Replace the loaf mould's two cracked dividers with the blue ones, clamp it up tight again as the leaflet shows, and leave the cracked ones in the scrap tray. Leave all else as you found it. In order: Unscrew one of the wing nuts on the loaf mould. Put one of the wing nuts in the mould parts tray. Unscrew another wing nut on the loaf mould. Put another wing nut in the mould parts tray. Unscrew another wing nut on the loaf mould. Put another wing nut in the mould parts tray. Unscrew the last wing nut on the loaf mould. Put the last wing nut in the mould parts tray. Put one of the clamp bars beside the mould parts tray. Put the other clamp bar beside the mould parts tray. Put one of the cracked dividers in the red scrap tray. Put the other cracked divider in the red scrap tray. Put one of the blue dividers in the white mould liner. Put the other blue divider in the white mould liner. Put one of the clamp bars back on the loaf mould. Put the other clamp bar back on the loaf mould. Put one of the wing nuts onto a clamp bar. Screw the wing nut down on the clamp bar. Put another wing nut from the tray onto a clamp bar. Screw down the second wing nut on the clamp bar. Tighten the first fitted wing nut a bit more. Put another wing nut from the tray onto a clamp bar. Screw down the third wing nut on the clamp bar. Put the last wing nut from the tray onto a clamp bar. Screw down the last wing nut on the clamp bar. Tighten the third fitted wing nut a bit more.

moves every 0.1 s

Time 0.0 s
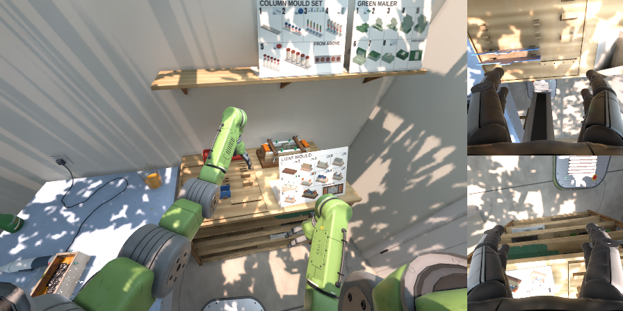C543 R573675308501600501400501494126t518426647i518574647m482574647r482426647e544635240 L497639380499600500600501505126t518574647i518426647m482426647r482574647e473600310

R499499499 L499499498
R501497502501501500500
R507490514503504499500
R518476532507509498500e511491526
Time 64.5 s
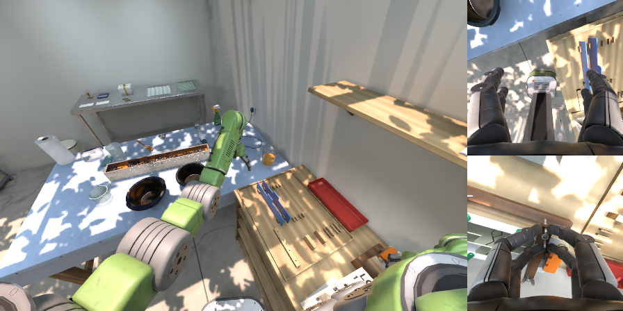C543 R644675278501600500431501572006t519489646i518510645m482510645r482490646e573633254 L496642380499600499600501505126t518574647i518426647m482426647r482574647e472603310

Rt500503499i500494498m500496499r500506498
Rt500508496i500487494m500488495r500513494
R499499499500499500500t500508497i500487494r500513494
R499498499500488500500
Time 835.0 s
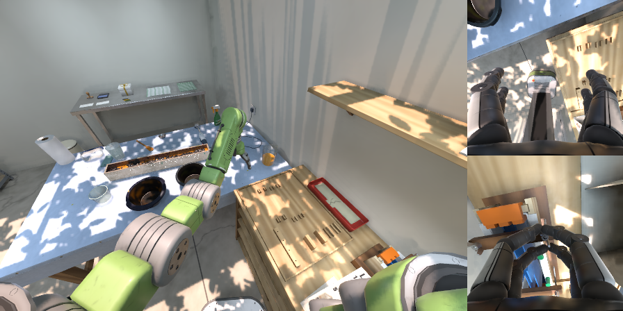C543 R663676233500600500401500484000t519489647i518501643m482510646r482497642e587623240 L496639380499600499600501505126t518574647i518426647m482426647r482574647e472602311

R498499498500558500500t499509496i500497499m500488495r500502500
R499499498500558500500t499508497i500499500m500490496r500499501
R499498498500558500500t499506498i500501501m500493498r500497502
R498498498500557500500t499505498i500503501m500494498r500496502
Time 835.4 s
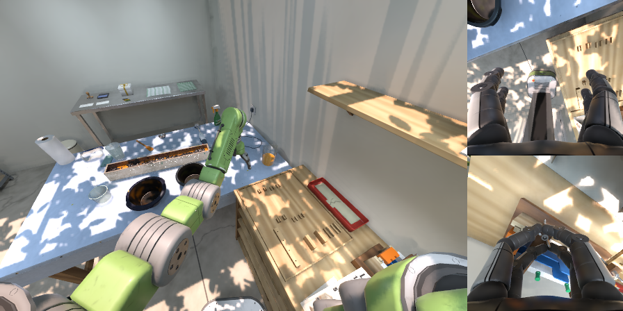C543 R663676233501600499422501562000t519489647i518502644m482511647r482496644e587626240 L496639380499600499600501505126t518574647i518426647m482426647r482574647e472602311

R498498498500553500500m500495498r500496502
R498499499500545500500i500503501m500495498r500496501
R498499499500527500500t500505498m500495498r500497501
Rt500504499i500502501m500495498r500497501
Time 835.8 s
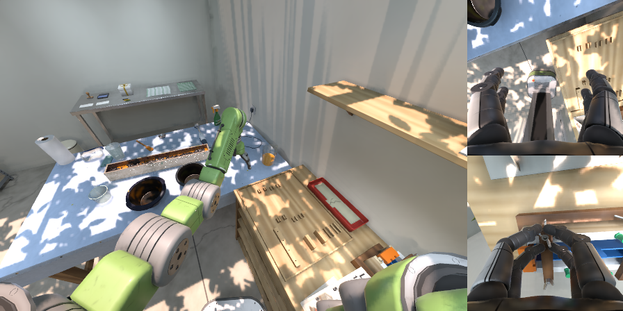C543 R663676233500600499464501593001t519489647i518505645m482512647r482492645e588629240 L496639380499600499600501505126t518574647i518426647m482426647r482574647e472602311

Ri500502501
hold
Rt499503499m500496499
Rt500501500i500499500m500499500
Rt500499500i500500499m500501500
Ri500501500m500501500r500499500
Rt500498500i500502500m500502500r500498500
Rt500498499i500503500m500503499r500497499
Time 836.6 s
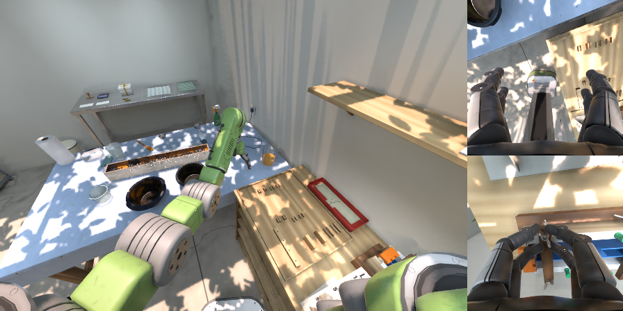C543 R663676233500600499464501593005t519486648i518507645m482515648r482489646e588629240 L496639380499600499600501505126t518574647i518426647m482426647r482574647e472602311

Rt500494499i500507500m500506499r500494500
Rt500490499i500513501m500511499r500488501
Rt499490499i500515501m500510499r500488501
Rm500506500
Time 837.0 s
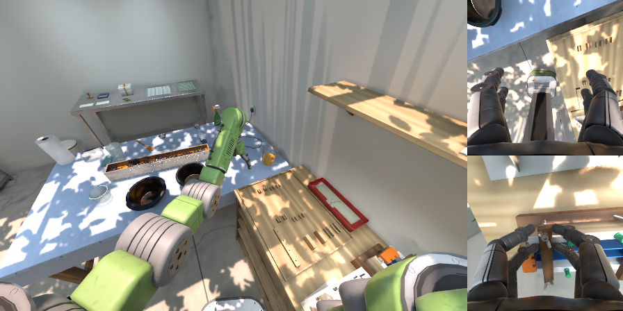C543 R663676233500600499464501593028t519476647i518520646m482524646r482478646e588629240 L496639380499600499600501505126t518574647i518426647m482426647r482574647e472602311

Rm500501500
Rt500499500
R499499499500497500500t500501500
R499499499500483500500t500501500
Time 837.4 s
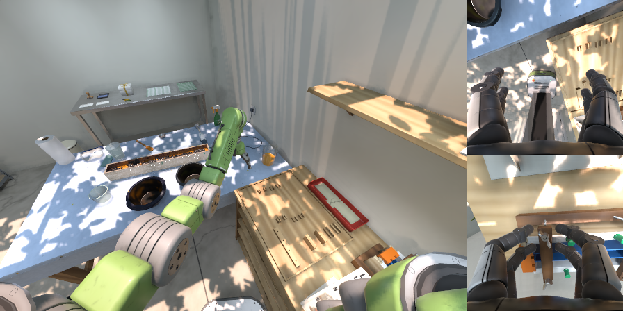C543 R663676233500600499460501592033t518475646i518524646m482525647r482476646e588629240 L496639380499600499600501505126t518574647i518426647m482426647r482574647e472602311

R499499499500466500500
R499499499500452500500
R499499499501446500500e498490500
R499499499501443500500
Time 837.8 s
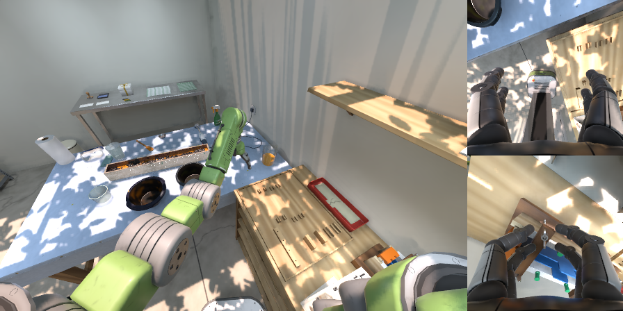C543 R663676233500600500410500544033t518476646i518524646m482524647r482476646e588626240 L496639380499600499600501505126t518574647i518426647m482426647r482574647e472602311

R499499499500443499500
R499499499500443499500
R499499499500442500500
R499499499500442500500
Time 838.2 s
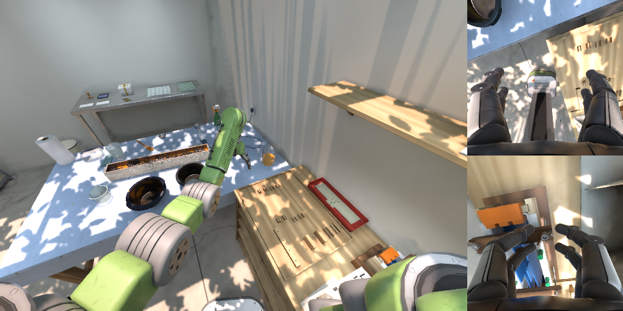C543 R664676233500600500407500463033t518476646i518524646m482524647r482476646e587623240 L496639380499600499600501505126t518574647i518426647m482426647r482574647e472602311

R499499499500443500500
R498499499500443500500
R499499499500442500500
R499499499501442500500
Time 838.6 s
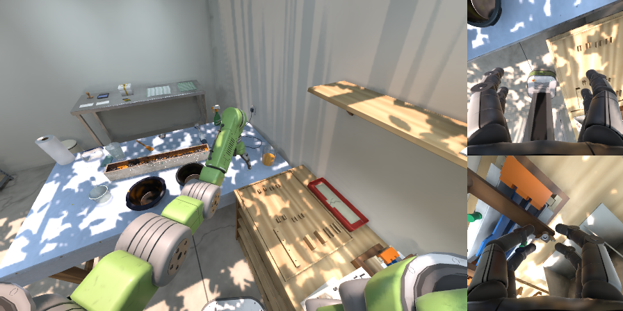C543 R663676234500600500465500406033t518476646i518524646m482524647r482476646e586620240 L496639380499600499600501505126t518574647i518426647m482426647r482574647e472602311

R499499498501443500500
R499499498500448500500
R499499499500456500500
R499499499500473500500
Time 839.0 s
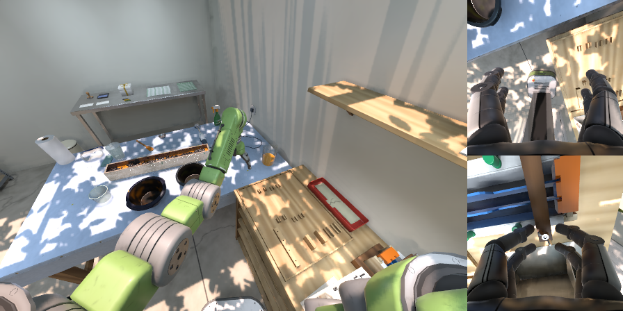C543 R663676234499600500533501406033t518476646i518524646m482524647r482476646e586617240 L496639380499600499600501505126t518574647i518426647m482426647r482574647e472602311

hold
hold
hold
Rt500505500i500496500m500495500r500504500
hold
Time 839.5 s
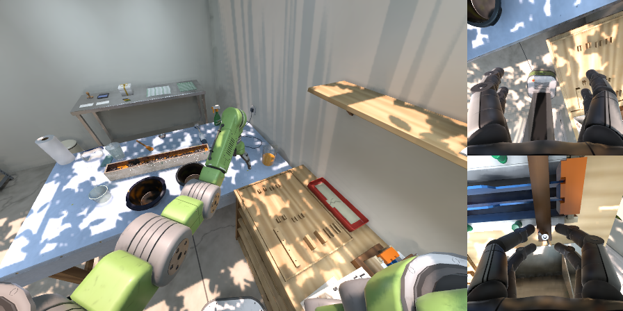C543 R663676233499600500536501407029t518478646i518523646m482523647r482477646e586616240 L496639380499600499600501505126t518574647i518426647m482426647r482574647e472602311

Rt500505500i500496500m500495500r500504500
Rt500505500i500496500m500495500r500504500
Rt500505500i500496500m500495500r500504500
Rt500505500i500496500m500495500r500504500
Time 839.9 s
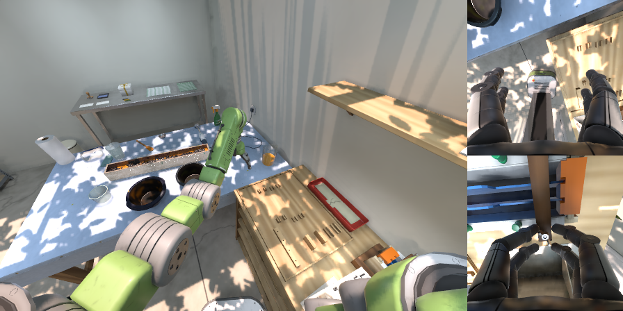C543 R663676233499600500536501407018t518484647i518518646m482517647r482482646e586616240 L496639380499600499600501505126t518574647i518426647m482426647r482574647e472602311

Rt500502500i500496500m500495500r500504500
Rt500499500i500496500m500495500r500504500
Ri500496500m500498500r500504500
Ri500496501m500500499r500504501
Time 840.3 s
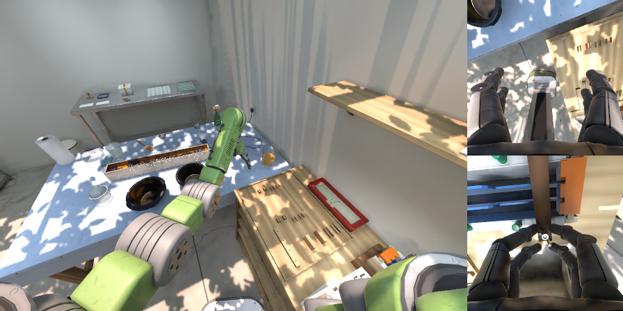C543 R663676233499600500536501407015t518483647i518514646m482514647r482486646e586616240 L496639380499600499600501505126t518574647i518426647m482426647r482574647e472602311

R499499499500509500500i500496500r500504500
R499499500500526499500t500503499i500498499m500495499r500502499
R499499500500542499500t500507498i500494497m500490497r500506497
R499499499500552500500t500510496i500490495m500485495r500510495
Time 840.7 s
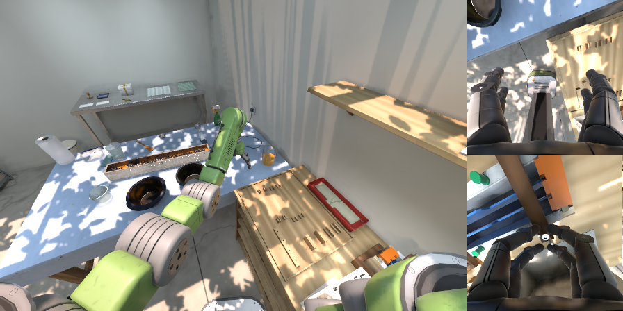C543 R663676234500600500494500400006t518487646i518509645m482508645r482491645e586618240 L496639380499600499600501505126t518574647i518426647m482426647r482574647e472602311

R499499498500556500500t500509497i500490496m500487495r500510496
R499499498500557500500t500506498i500492497m500491497r500508497
R499499499500498500500t500504499m500492497
Rt500504499m500491497r500508497
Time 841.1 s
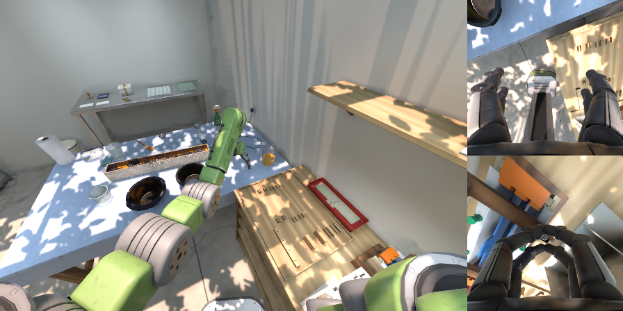C543 R663676234500600500463500407000t518492644i518504643m482505644r482493644e586620240 L496639380499600499600501505126t518574647i518426647m482426647r482574647e472602311

Rt500505499i500494498r500509497
hold
Rt500505498i500493497m500492496r500510496
Rt500496502i500507503m500507502r500495502
Rt500491502i500513503m500513502r500490502
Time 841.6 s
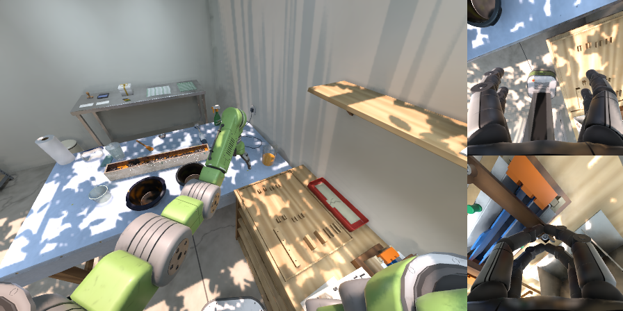C543 R663676234500600500466500406000t518491646i518506645m482507646r482492646e586620240 L496639380499600499600501505126t518574647i518426647m482426647r482574647e472602311

Rt500485501i500518502m500517501r500484501
Rt500487501i500516501m500515501r500486501
Rt500492500i500510500
Rm500505500r500495500
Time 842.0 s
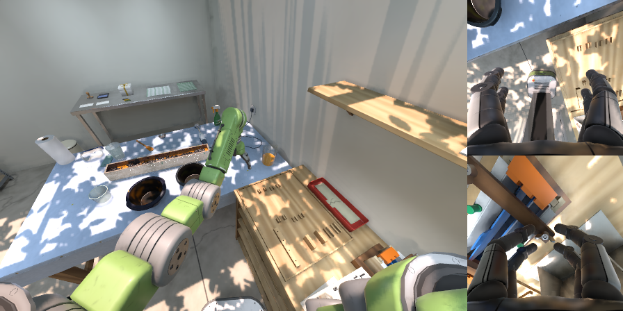C543 R663676234500600500466500406030t518477647i518523647m482523647r482478647e586620240 L496639380499600499600501505126t518574647i518426647m482426647r482574647e472602311

hold
hold
hold
R499497499500510500500
R499497499500526500500
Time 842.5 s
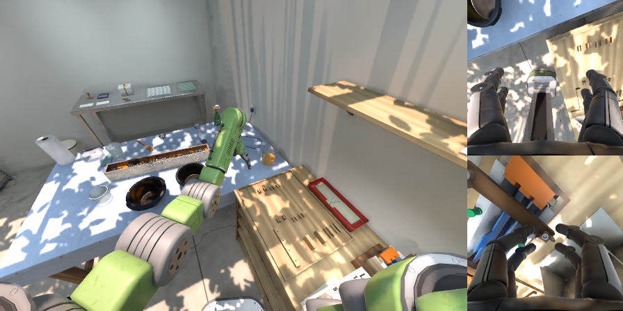C543 R663675234500600500456500410033t518476647i518524647m482525647r482475647e586620240 L496639380499600499600501505126t518574647i518426647m482426647r482574647e472602311

R499498499500541500500
R499499499500551500500
R499498499500556500500
R499498499500557500500
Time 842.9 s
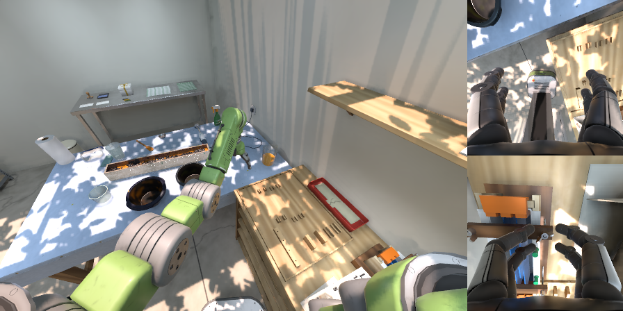C543 R663675233500600500407500463033t518476647i518524647m482525647r482475647e587622240 L496639380499600499600501505126t518574647i518426647m482426647r482574647e472602311

R499499499500557500500
R499499498500557500500
R499499499500552499500
R499499499500544500500
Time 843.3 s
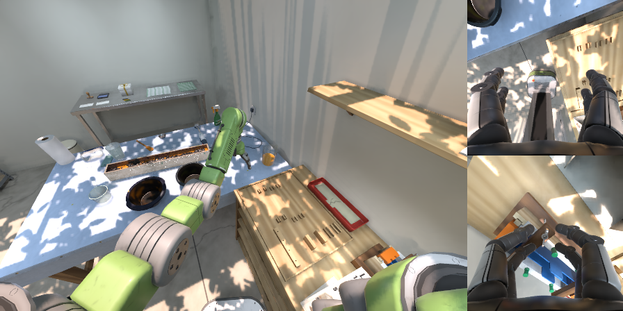C543 R663675233501600500408501539033t518476647i518524647m482525647r482475647e587625240 L496639380499600499600501505126t518574647i518426647m482426647r482574647e472602311

R499499499500528500500
R500499499500512500500
R499500499
hold
hold
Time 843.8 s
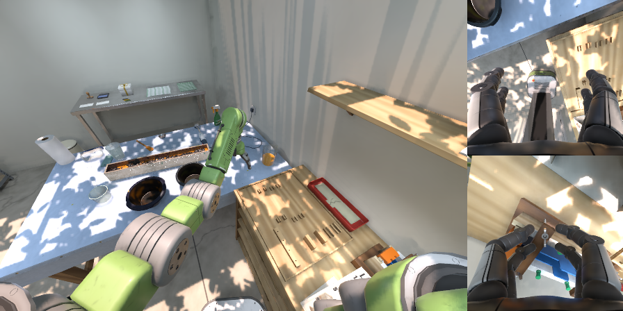C543 R664675233500600500416501555033t518476647i518524647m482525647r482475647e588626240 L496639380499600499600501505126t518574647i518426647m482426647r482574647e472602311

hold
hold
R499501499
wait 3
Rt500503500i500498500m500498500r500502500
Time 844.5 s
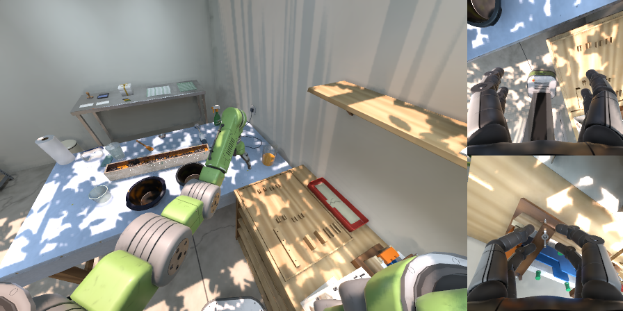C543 R664675233500600500416501554033t518476647i518524647m482525647r482475647e588626240 L496639380499600499600501505126t518574647i518426647m482426647r482574647e472602311

Rt500505500i500495500m500495500r500505500
Rt500505500
Rt500505500i500495500m500495500r500505500
Rt500505500i500495500m500495500r500505500
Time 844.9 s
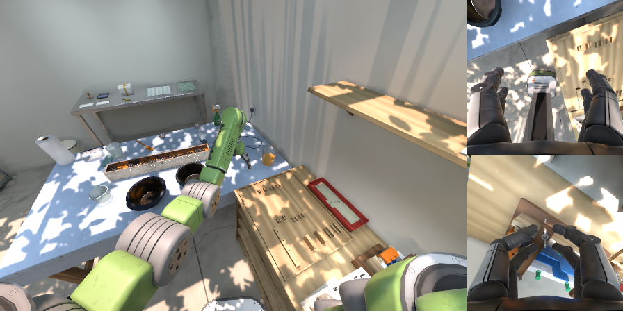C543 R664675233500600500416501554021t518482647i518519647m482519647r482481647e588626240 L496639380499600499600501505126t518574647i518426647m482426647r482574647e472602311

Rt500505500i500495500m500495500r500505500
Rt500505500i500495500m500495500r500505500
Rt500505500i500495500m500495500r500505500
Rt500504500i500495500m500495500r500505500
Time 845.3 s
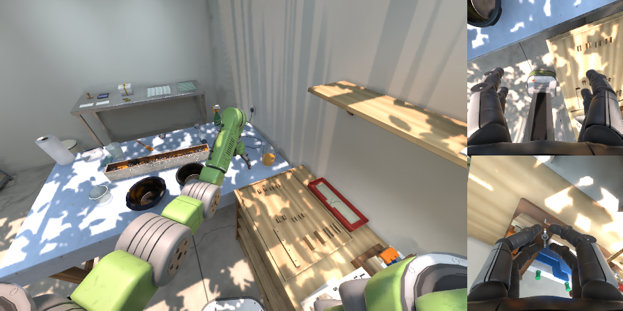C543 R664675233500600500416501554009t518488647i518514647m482514647r482486647e588626240 L496639380499600499600501505126t518574647i518426647m482426647r482574647e472602311

Rt500501500i500499500m500499500r500501500
Rt500504498i500494498m500494498r500506498
Rt500501500i500498500m500498500r500502500
R498500498500502500500t500503499i500496499m500496499r500504499
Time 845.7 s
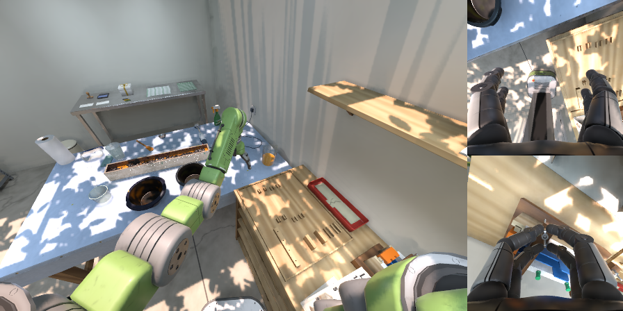C543 R664675233500600500416501554003t518491646i518510646m482510646r482490646e588626240 L496639380499600499600501505126t518574647i518426647m482426647r482574647e472602311

R498500498500516500500t500505498i500493497m500493497r500507497
R499499499500532500500t500508497i500488495m500488495r500512495
R499499499500541500500i500491496m500490496r500509496
R499499499500541500500i500493497r500507497
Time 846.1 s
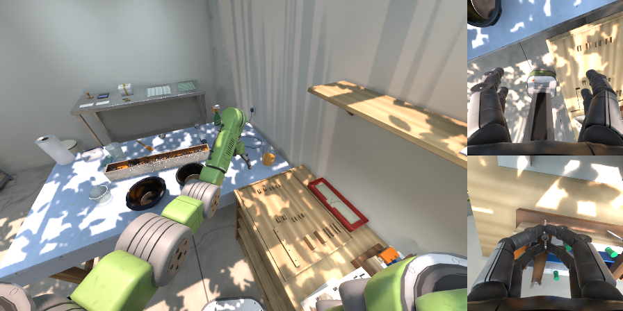C543 R663676233500600499448501586000t518493646i518506645m482508645r482493645e588628240 L496639380499600499600501505126t518574647i518426647m482426647r482574647e472602311

R499499499500528499500t500505498i500495498m500493497r500505498
Rt500504498i500497499m500495498r500502499
R499499499500502500500t500502499i500499500m500497499r500501500
Rt500501499i500501500m500498499r500500501
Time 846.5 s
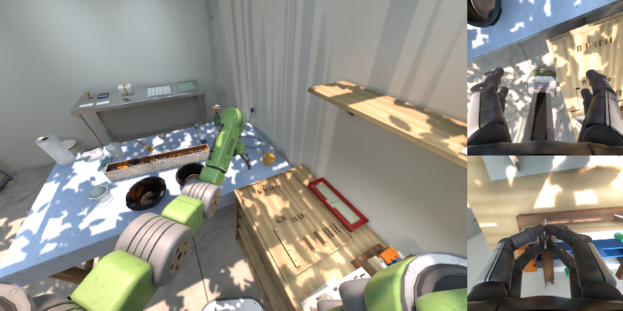C543 R663676233500600499464501593000t518492646i518507645m482508646r482492645e588629240 L496639380499600499600501505126t518574647i518426647m482426647r482574647e472602311

Rt500501500m500499500
Rt500501500m500499500r500500499
R499499499t500501500m500500499r500500499
Rt500499500m500501500r500499499
Rt500498500i500501500m500502500r500498500
Rt500497500i500502500m500502500r500497500
Rt500494500i500506500m500505500r500494500
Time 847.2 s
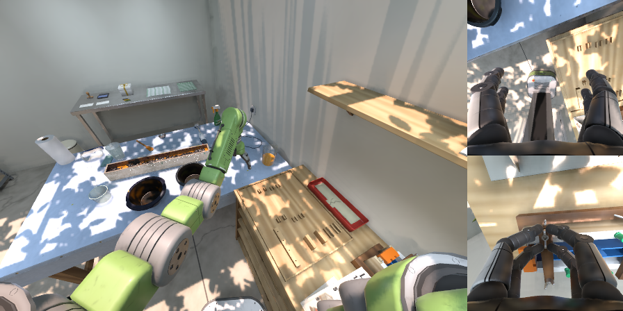C543 R663676233500600499464501593004t518489646i518509645m482511646r482489645e588629240 L496639380499600499600501505126t518574647i518426647m482426647r482574647e472602311

Rt500489500i500512501m500511500r500488501
Rt500488500i500513501m500512501r500488501
Rt500491500i500511501m500510501
Rr500495500
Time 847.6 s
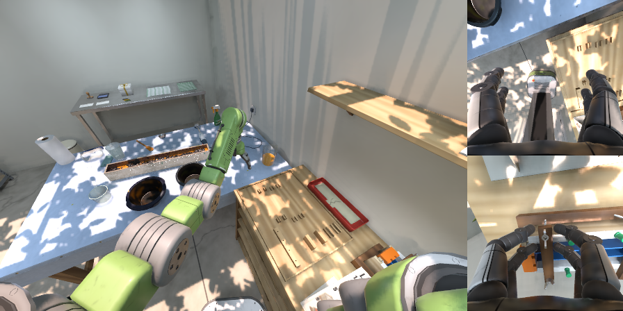C543 R663676233500600499464501593030t518477646i518523646m482523647r482478646e588629240 L496639380499600499600501505126t518574647i518426647m482426647r482574647e472602311

Rt500498500
R499499499501498500500
R499499499501484500500
R499499499500467500500
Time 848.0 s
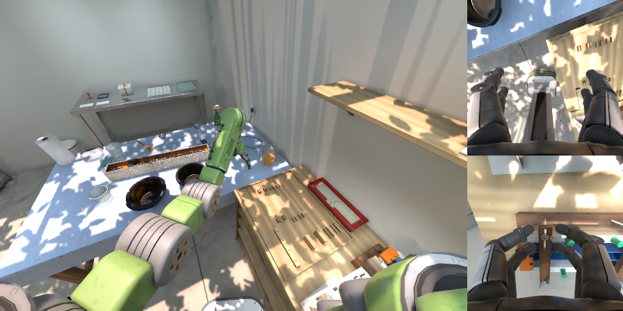C543 R663676233500600500450500587033t518476646i518524646m482524647r482476646e588629240 L496639380499600499600501505126t518574647i518426647m482426647r482574647e472602311

R499500499500454500500
R499499499500446500500
R499499499500443499500
R499499499500442499500
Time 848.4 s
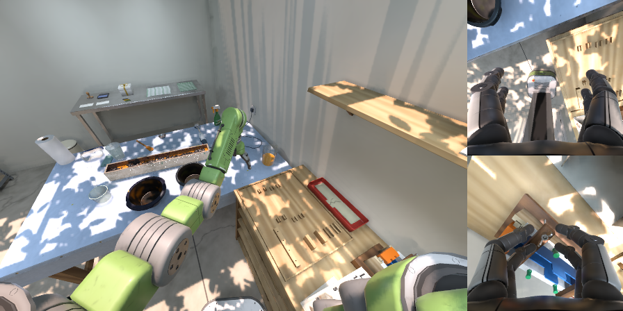C543 R663676233501600500404501527033t518476646i518524646m482524647r482476646e588626240 L496639380499600499600501505126t518574647i518426647m482426647r482574647e472602311

R499499499500442500500
R499498499500442500500
R498499499500443500500
R499499499500443500500
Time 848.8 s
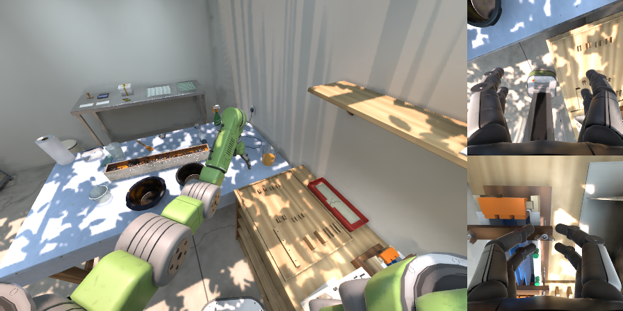C543 R663675233500600500415500447033t518476646i518524646m482524647r482476646e587623240 L496639380499600499600501505126t518574647i518426647m482426647r482574647e472602311

R499499499500443500500
R499499499500442500500
R498499499501442500500
R499499499501443500500e499489500
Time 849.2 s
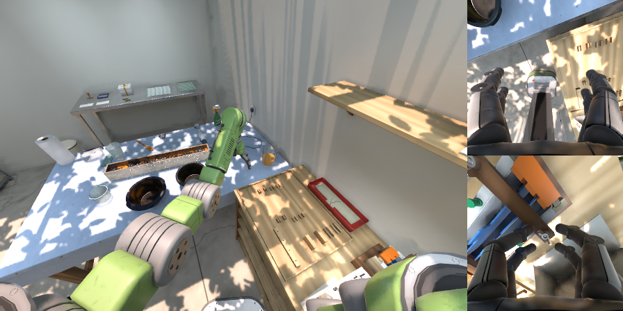C543 R663675234500600501483501401033t518476646i518524646m482524647r482476646e586620240 L496639380499600499600501505126t518574647i518426647m482426647r482574647e472602311

R499499498500448500500
R499499499500455500500
R499499499500472500500
R499499499500488500500
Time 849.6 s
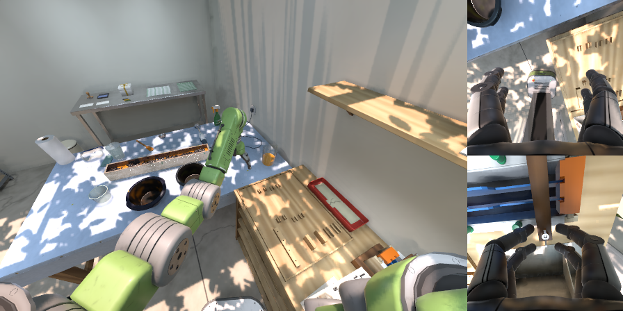C543 R663675234499600500536500407033t518476646i518524646m482524647r482476646e586617240 L496639380499600499600501505126t518574647i518426647m482426647r482574647e472602311

hold
hold
Rt500502500i500498500m500498500r500501500
Rt500505500i500495500m500495500r500504500
Rm500495500
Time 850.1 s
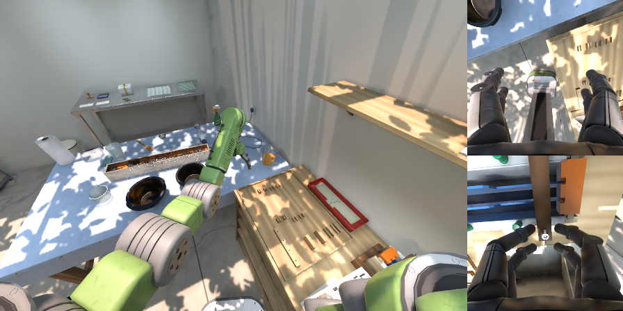C543 R663675234499600500536500407027t518479646i518522646m482521647r482478646e586617240 L496639380499600499600501505126t518574647i518426647m482426647r482574647e472602311

Rt500505500i500495500m500495500r500504500
Rt500505500i500495500m500495500r500504500
Ri500495500m500495500r500504500
Rt500504500i500495500m500495500r500504500
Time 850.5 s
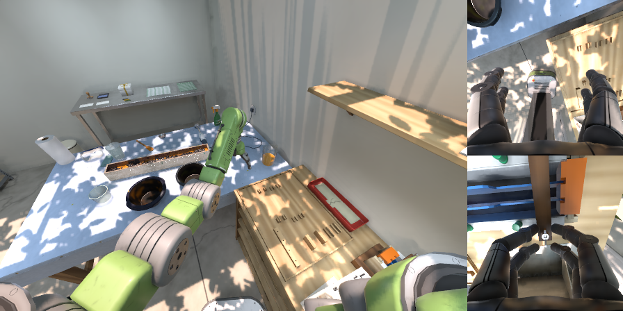C543 R663675234499600500536500407017t518484646i518517647m482517647r482482646e586617240 L496639380499600499600501505126t518574647i518426647m482426647r482574647e472602311

Rt500504500i500495500m500495500r500504500
Rt500504500i500495500m500495500r500504500
Rt500504500i500496500m500496500r500504500
Ri500497500r500504500
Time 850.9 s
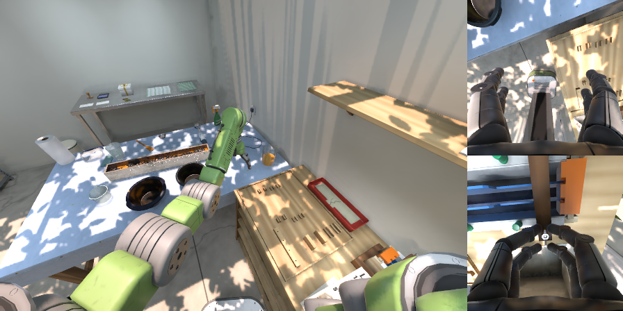C543 R663675234499600500536500407006t518489646i518511647m482511647r482487646e586617240 L496639380499600499600501505126t518574647i518426647m482426647r482574647e472602311

Rr500504500
R499500499500501500500t500503499i500495498m500495498r500503499
R499499499500506500500t500501500i500499500m500499500r500500501
R499499499500514499500r500501500
